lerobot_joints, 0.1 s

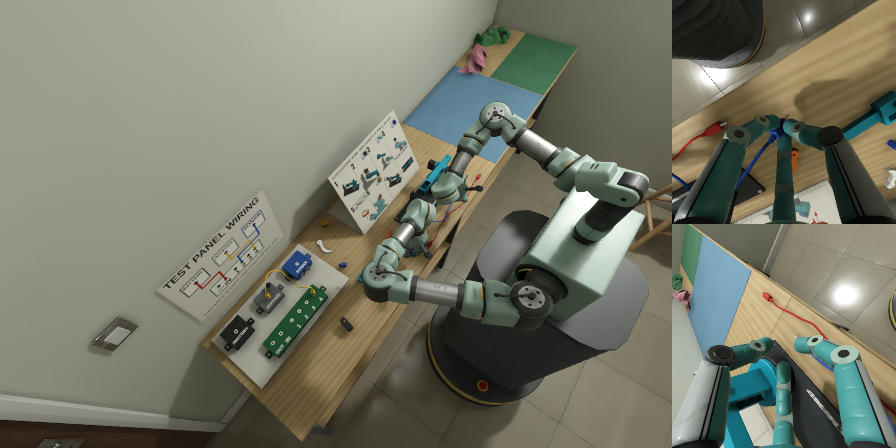R joints 99 14 -120 111 -140 134 133, 421 -202 914, 4 -71 -70, -3 70 -71, 28, tips 0 -22 147, 19 11 146, -19 11 146. L joints 85 31 -96 117 -135 112 144, 419 137 879, 0 12 -99, -7 99 12, 8, tips 0 8 146, 13 -7 150, -12 -6 150. Torso joints 353. Base. Camera 144 683 2069, 41 -34 -85, -75 -65 -10
{"right_j1.pos": 99.3, "right_j2.pos": 13.6, "right_j3.pos": -120.5, "right_j4.pos": 110.8, "right_j5.pos": -139.7, "right_j6.pos": 134.2, "right_j7.pos": 132.7, "right_grip.pos": 20, "right_thumb_x.pos": 0.0, "right_thumb_y.pos": -22.2, "right_thumb_z.pos": 146.8, "right_index_x.pos": 19.3, "right_index_y.pos": 10.9, "right_index_z.pos": 146.3, "right_middle_x.pos": -18.8, "right_middle_y.pos": 10.6, "right_middle_z.pos": 146.3, "left_j1.pos": 85.1, "left_j2.pos": 31.3, "left_j3.pos": -95.7, "left_j4.pos": 117.0, "left_j5.pos": -134.8, "left_j6.pos": 112.0, "left_j7.pos": 143.7, "left_grip.pos": 6, "left_thumb_x.pos": 0.0, "left_thumb_y.pos": 7.9, "left_thumb_z.pos": 146.4, "left_index_x.pos": 12.7, "left_index_y.pos": -7.1, "left_index_z.pos": 150.0, "left_middle_x.pos": -12.3, "left_middle_y.pos": -6.4, "left_middle_z.pos": 149.6, "t1.pos": 352.8, "forward.pos": 0.0, "left.pos": 0.0, "turn_left.pos": 0.0}

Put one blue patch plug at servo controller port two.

{"right_j1.pos": 96.8, "right_j2.pos": 8.3, "right_j3.pos": -124.3, "right_j4.pos": 105.4, "right_j5.pos": -140.5, "right_j6.pos": 135.3, "right_j7.pos": 132.1, "right_grip.pos": 20, "right_thumb_x.pos": 0.0, "right_thumb_y.pos": -22.3, "right_thumb_z.pos": 146.8, "right_index_x.pos": 19.4, "right_index_y.pos": 10.9, "right_index_z.pos": 146.2, "right_middle_x.pos": -18.9, "right_middle_y.pos": 10.8, "right_middle_z.pos": 146.3, "left_j1.pos": 80.8, "left_j2.pos": 36.4, "left_j3.pos": -89.7, "left_j4.pos": 119.6, "left_j5.pos": -133.1, "left_j6.pos": 105.6, "left_j7.pos": 144.2, "left_grip.pos": 0, "left_thumb_x.pos": 0.0, "left_thumb_y.pos": 8.3, "left_thumb_z.pos": 147.0, "left_index_x.pos": 6.9, "left_index_y.pos": -6.6, "left_index_z.pos": 148.3, "left_middle_x.pos": -5.4, "left_middle_y.pos": -5.4, "left_middle_z.pos": 147.1, "t1.pos": 352.8, "forward.pos": 0.0, "left.pos": -0.1, "turn_left.pos": 0.0}
